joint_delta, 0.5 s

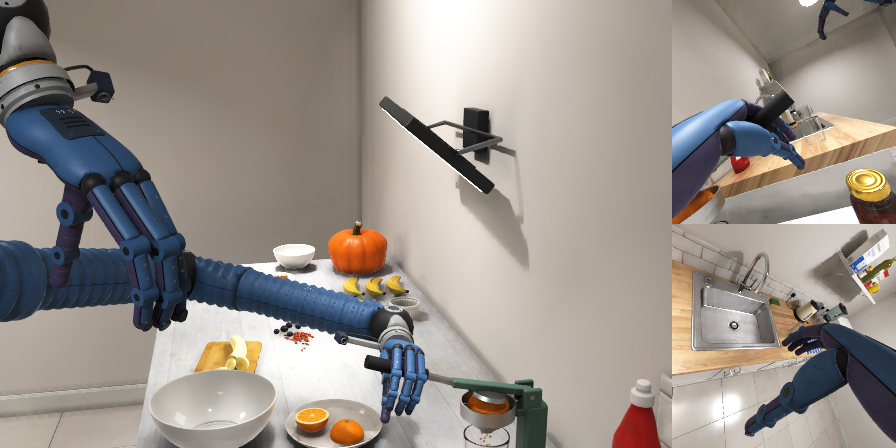R joints 124 18 -87 99 -94 92 -100, 623 110 580, 0 0 -100, 100 0 0, 116, tips 15 -27 139, 23 111 142, 6 111 142, -11 111 137. L joints -33 73 30 87 -13 63 104, 543 684 192, 31 -74 -60, -61 33 -72, 26, tips 15 -21 144, 23 -64 142, 6 -62 143, -10 -63 138. Torso joints 396. Camera 1090 -230 768, -56 79 -24, 82 58 -1

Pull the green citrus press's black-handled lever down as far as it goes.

R501501501500500500500500 L500504501497527509543525t500516499i499489500m500484500r500484500
